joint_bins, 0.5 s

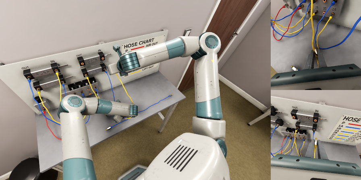R joints 131 28 -106 115 -102 76 -90, 654 -94 375, 71 -1 -70, -1 -100 0, 14. L joints 97 -4 -119 105 -117 98 -31, 593 4 24, 57 42 -70, 59 -81 0, 14. Torso joints 681. Base. Camera 111 124 868, 53 -38 -75, -52 -85 6

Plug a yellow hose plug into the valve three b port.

129 128 129 132 129 130 132 1 128 128 128 133 128 130 133 0 128 128 128 128
